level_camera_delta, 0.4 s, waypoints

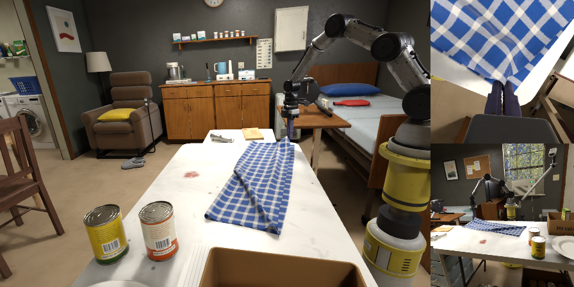R 337 363 1044, 0 100 0, -20 0 98, 2. Camera 419, -2 34 94, 100 6 0

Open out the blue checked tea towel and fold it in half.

R521506517500478500498
